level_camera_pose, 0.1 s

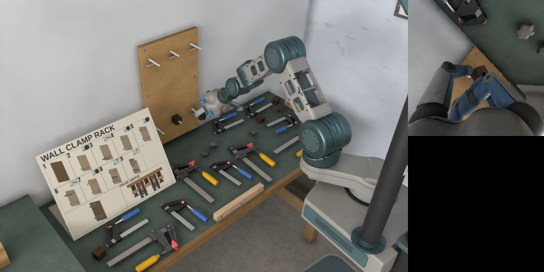R -2 985 1433, -49 75 45, -71 -4 -71, 28, tips 0 -22 158, -23 0 96, 0 24 160, 14 0 123. Base. Camera 1119, 0 61 79, 100 0 0
R499746608451575545429496429028t500500500i500500500m500500500r500500500 B500500500

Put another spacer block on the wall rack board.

R500746608451575545429496429013t500502500i500500503m500497500r503500496
